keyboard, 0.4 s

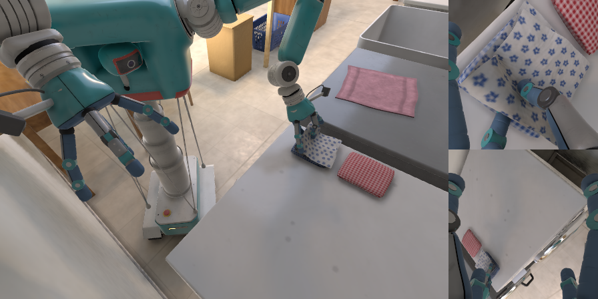R -147 245 201, 47 80 -36, -47 58 67, 126, tips 0 -73 123, 73 0 123, 0 73 124, -73 0 123. L 243 533 502, 47 81 -36, 65 -59 -48, 0, tips 0 2 124, 76 0 122, 0 -11 127, -75 0 122. Camera 572, -5 76 65, 100 6 0

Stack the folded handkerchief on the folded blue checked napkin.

L> a1 f1 w1
